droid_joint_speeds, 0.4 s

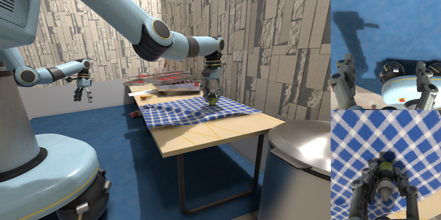R joints 49 33 61 30 -91 -16, 576 -528 369, 0 1 -100, 1 -100 -1, 28. L joints 32 0 91 0 -114 0, 466 241 332, -24 0 -97, 0 -100 0, 104. Torso joints 65. Camera -158 -704 582, 82 47 -32, 48 -88 -7

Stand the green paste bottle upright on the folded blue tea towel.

[0.01, -0.01, -0.04, -0.01, 0.03, -0.02, 0.82, 0.00, 0.00, 0.00, 0.00, 0.00, 0.00, 0.00, 0.000]
